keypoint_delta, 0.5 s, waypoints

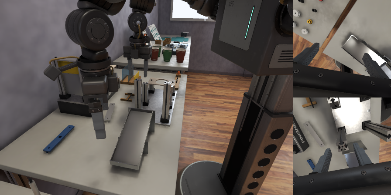R -36 261 714, 0 100 0, 97 0 -24, 55. L -109 248 353, 1 100 0, -15 0 99, 110. Base. Camera 1301, 0 47 88, 100 -1 0

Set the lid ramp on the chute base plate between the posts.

R493487580529500492471500506 L530545586598499473400499524 B500500500
